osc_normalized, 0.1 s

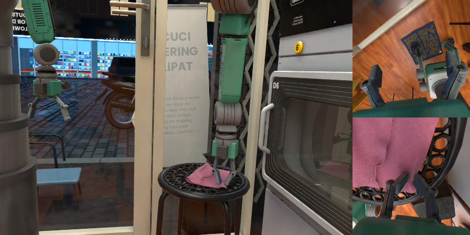R 446 -427 470, 0 -1 -100, -22 -98 1, 14. L 441 172 630, 0 0 -100, 0 -100 0, 116. Base. Camera -419 -417 811, 97 17 -16, 18 -98 4

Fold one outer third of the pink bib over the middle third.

[0.007, 0.009, -0.002, 0.007, -0.001, -0.001, 0.90, 0.000, 0.000, 0.000, 0.000, 0.000, 0.000, -1.00, 0.000, 0.000, 0.000]
